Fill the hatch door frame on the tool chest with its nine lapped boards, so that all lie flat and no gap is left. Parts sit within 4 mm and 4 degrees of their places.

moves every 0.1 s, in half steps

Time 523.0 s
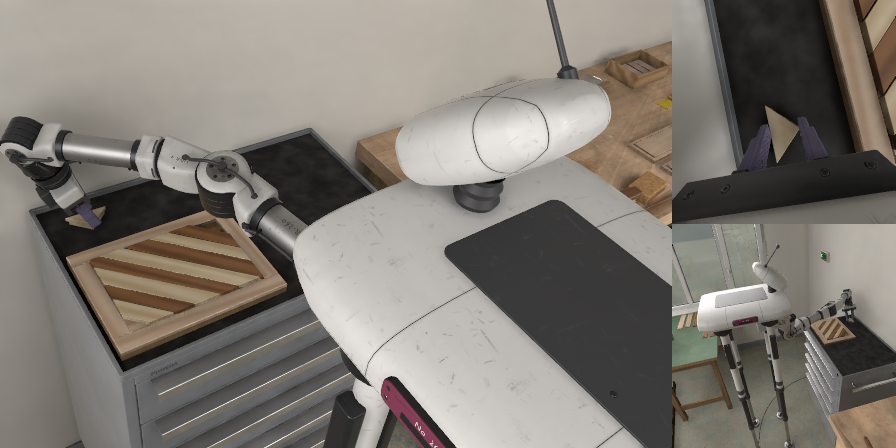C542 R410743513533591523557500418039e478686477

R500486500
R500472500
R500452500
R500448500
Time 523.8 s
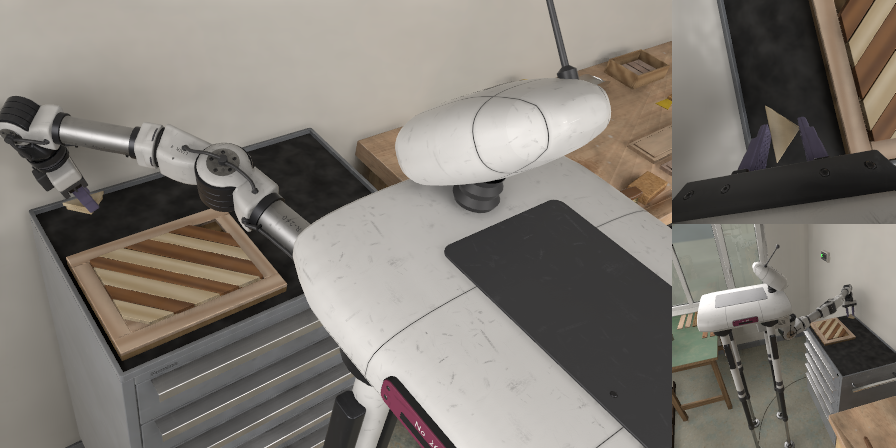C542 R410733513533591523557500417039e478681476

R510496500502490501500
R523492501502480501500
R541486504502464504500
R554484503502450504500
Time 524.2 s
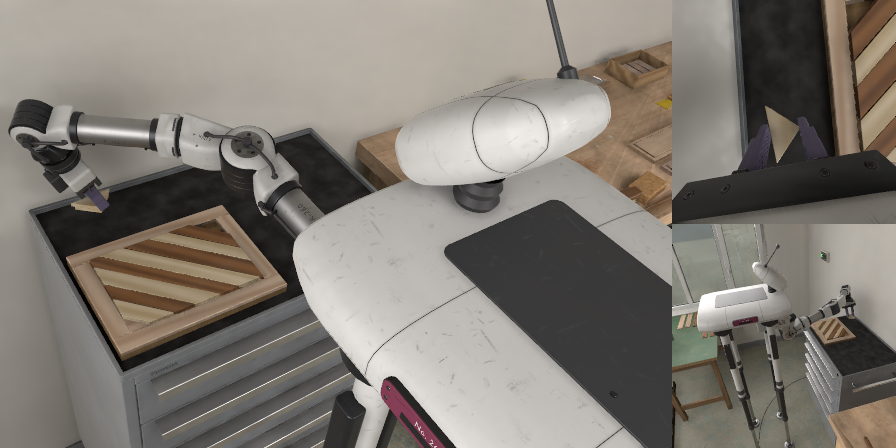C542 R416732514527591530570503429039e487677484

R564482503502434504500
R568484500502424504500
R567488502501416506500
R565490501501414506500
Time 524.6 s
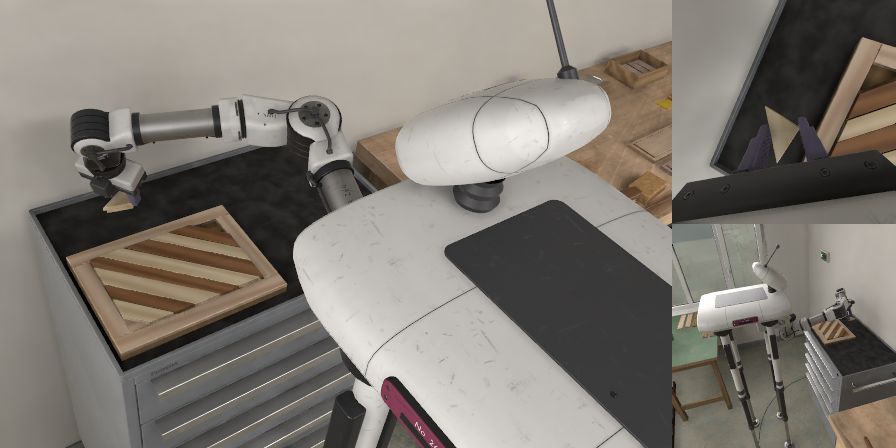C542 R429729514504591541597507476039e512667497

R562492501500414507500
R559494499500414507500
R558496501498414506500
R558498501497414505500
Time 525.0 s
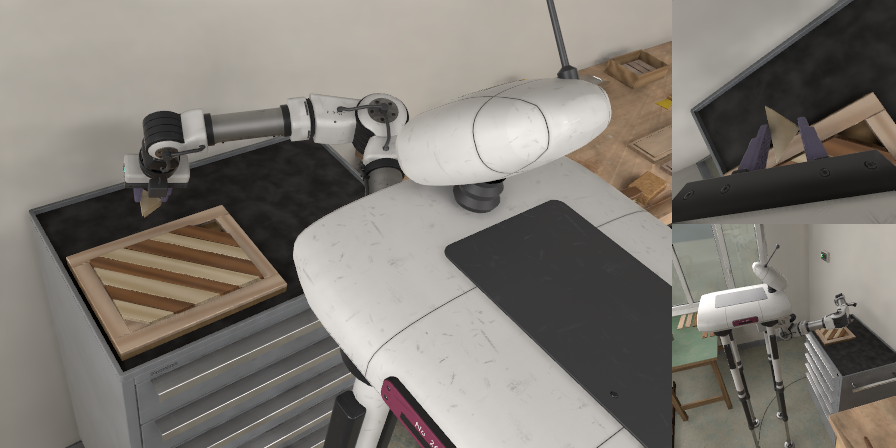C542 R441727513476591534593511535039e541667503

R559500502495414507500
R560502500495414507500
R564504498494414505500
R566506499495416504500
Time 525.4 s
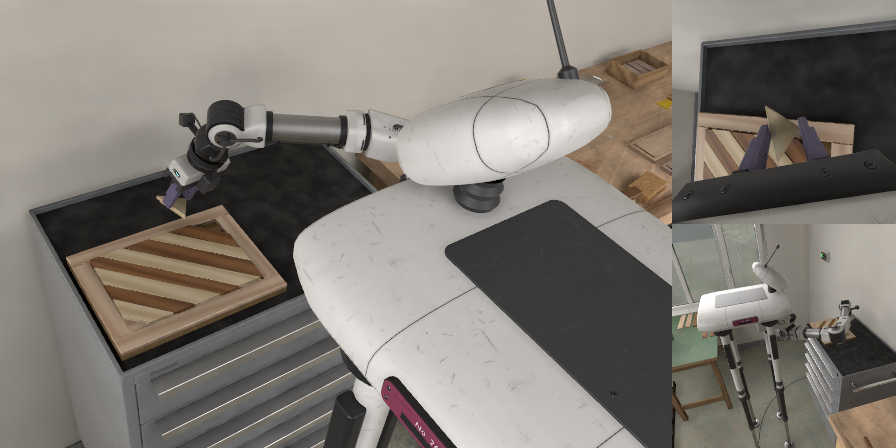C542 R454728513458590511557516581039e565677504

R566512499493424503500
R564518498494434501500
R554522499496452502500
R543524498497472501500
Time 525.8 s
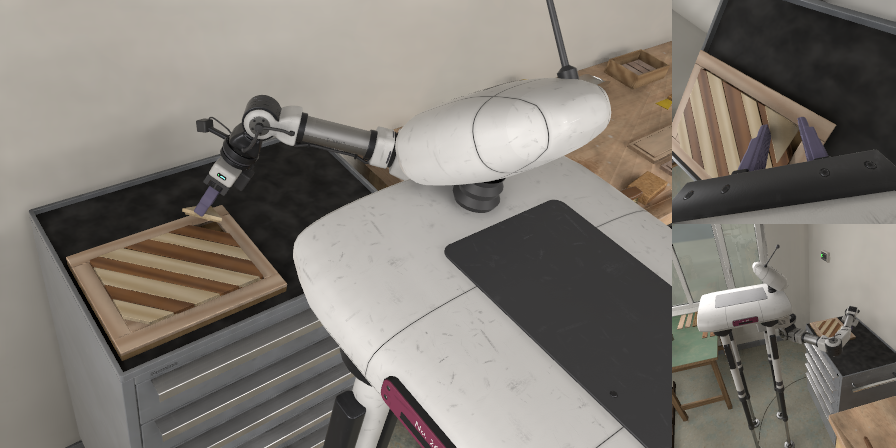C542 R466731513456589491520520596039e578689501

R524516500498488499500
hold
hold
hold
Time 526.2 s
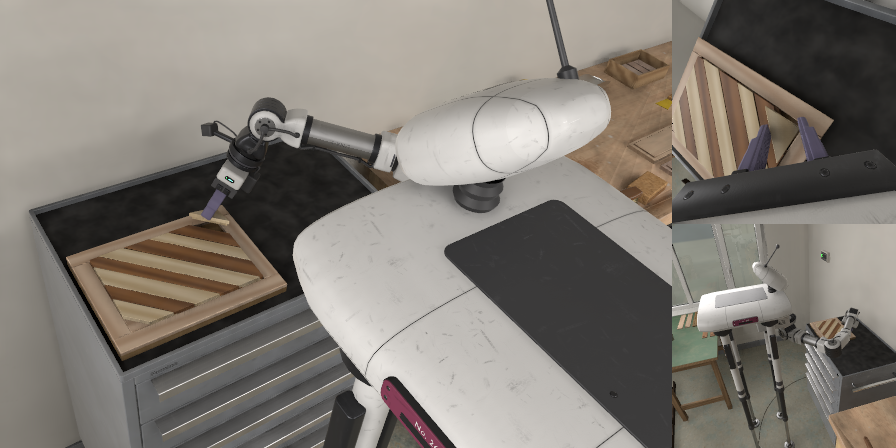C542 R468733513457589489517520596039e580691501

R502514501
R502526501
R500528500
R500520500
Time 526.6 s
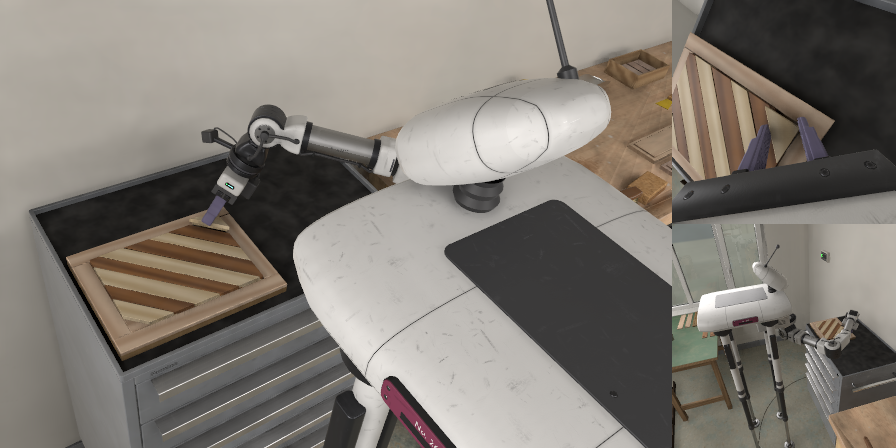C542 R468737513457589489517520596039e580693501

R499512497
R499504494
R499500494
hold
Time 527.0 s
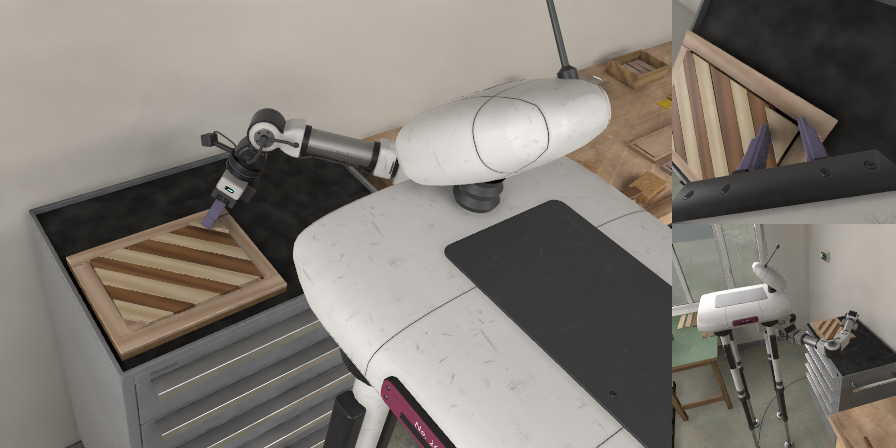C542 R468738512457590489517520596039e581694501

R501500506503500499500
R500500510
R500500510506500499500
R501502506506500499500
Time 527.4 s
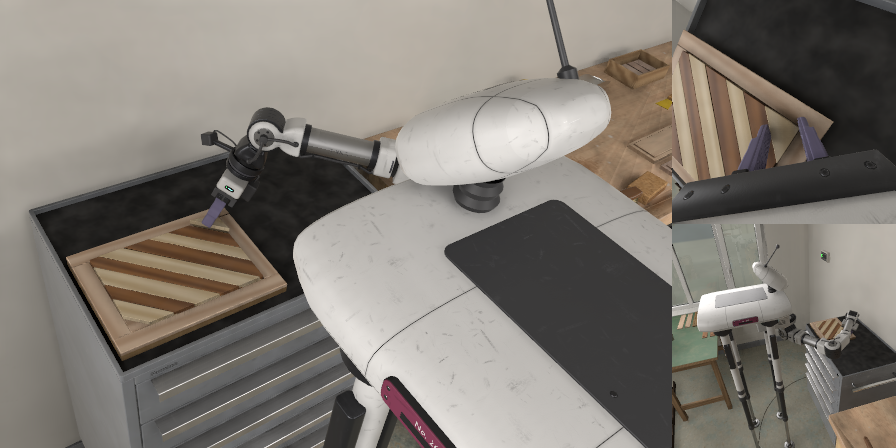C542 R468738513457590491517518597039e580693501

R502504501506500499500
R502508501
R500506500503500499500
hold
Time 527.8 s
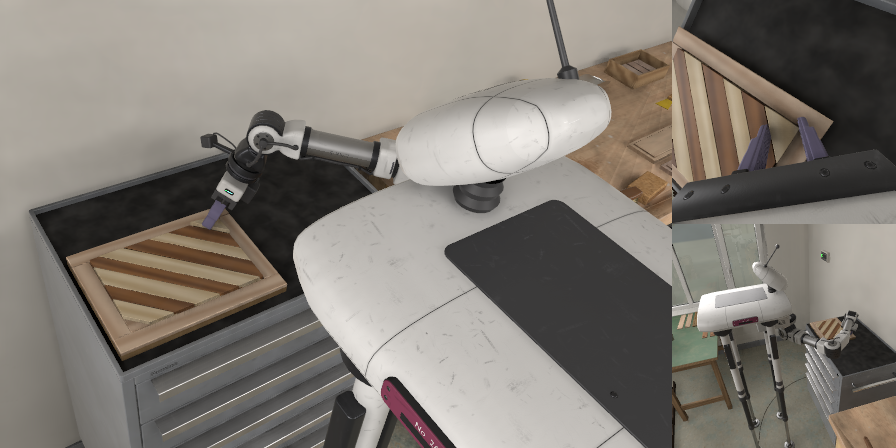C542 R468739513458590493517516597039e581693501

hold
R499500502500500500514
R500500500500500500509
hold
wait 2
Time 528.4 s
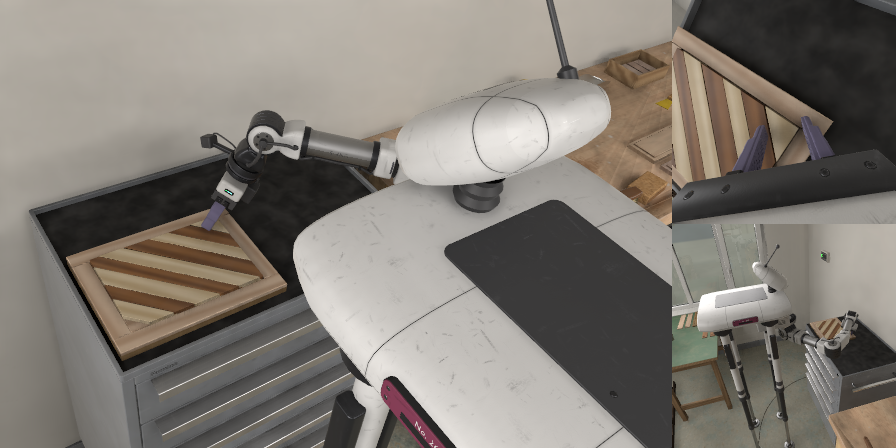C542 R468739513458590493517515597048e581693501

hold
hold
R500488500e500498500
R503470499501500498535e500492500
R515438496506502499500e513468492
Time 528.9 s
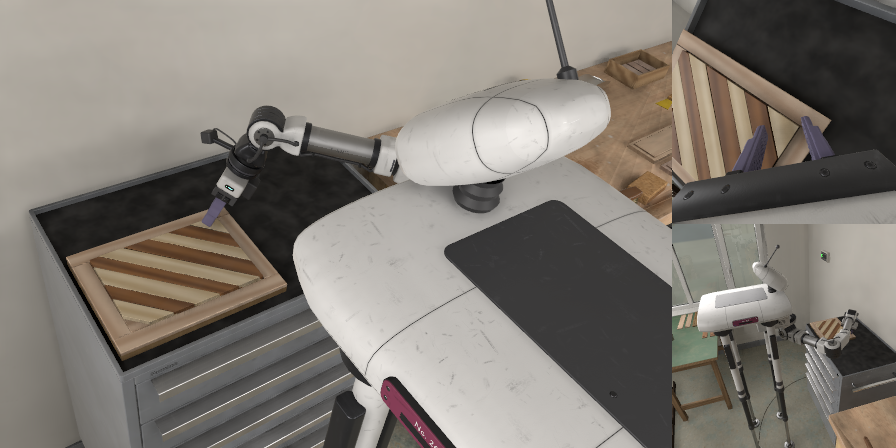C542 R469735513458591494518514597048e581692501

R530414492511506498500e526448484
R544400489517508497500e537434474
R548404487517508497500
R544424489515506496500
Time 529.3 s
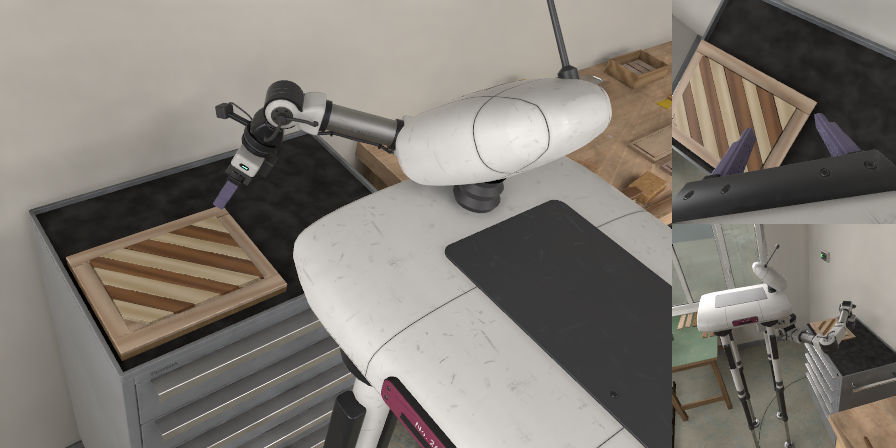C542 R476718511459591505522505597083e587680496

R532446493511504498500
R518470495
hold
hold
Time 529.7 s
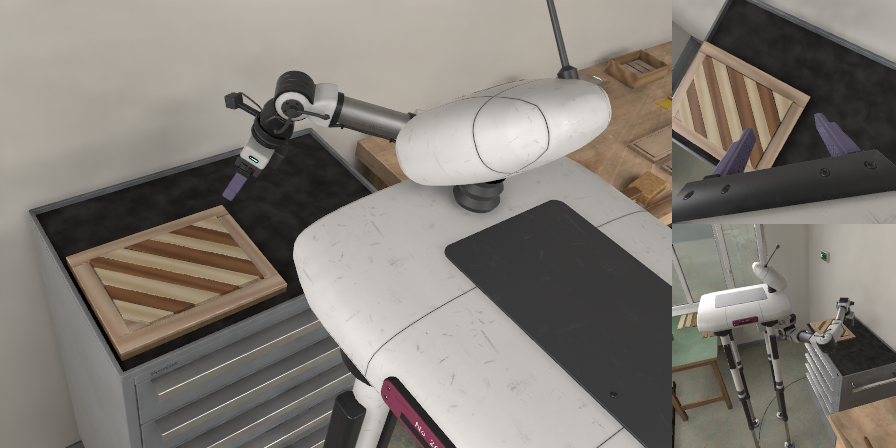C542 R481710510460591510524500597083e591676493

hold
hold
hold
hold
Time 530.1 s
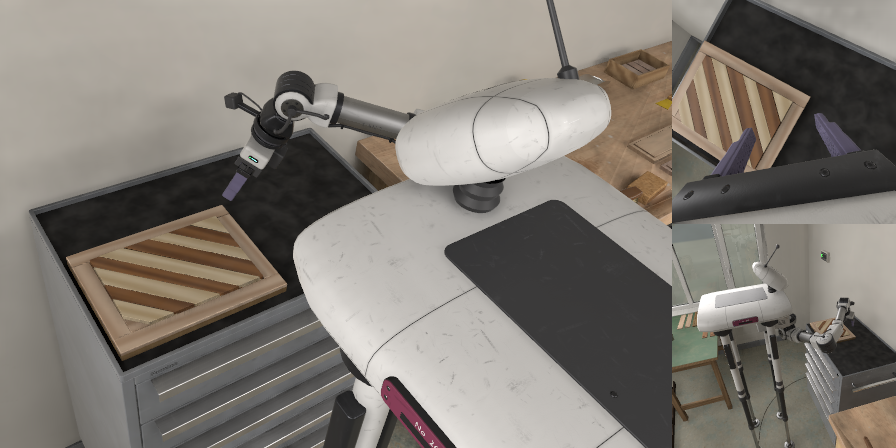C542 R481710510460591510524500597083e591676493

hold
hold
hold
hold
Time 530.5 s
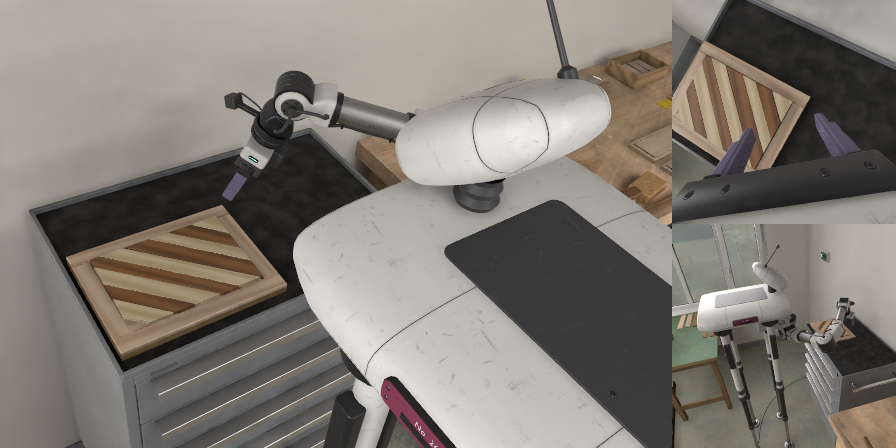C542 R481710510460591510524500597083e591676493

done
